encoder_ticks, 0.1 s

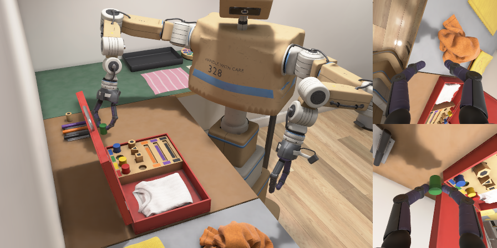R joints 114 56 -115 110 -63 -8 43, 470 -349 122, 40 6 -91, -16 99 -1, 23, tips 0 -19 146, 0 20 147. L joints 94 60 -79 115 -84 -14 -42, 452 351 147, 43 -4 -90, 89 -10 44, 40, tips 0 28 146, 0 -28 147. Torso joints 463. Base. Camera 1283 555 905, -70 -45 -55, -54 84 1
3340,2681,744,3295,1336,1959,2537,23,0,-19,146,0,20,147,3114,2727,1146,3360,1090,1890,1568,40,0,28,146,0,-28,147,463,0,0,2048

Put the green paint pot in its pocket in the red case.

3325,2628,765,3297,1341,1970,2546,8,0,-7,142,0,3,141,3114,2727,1146,3361,1090,1890,1568,40,0,29,146,0,-28,147,463,0,0,2048
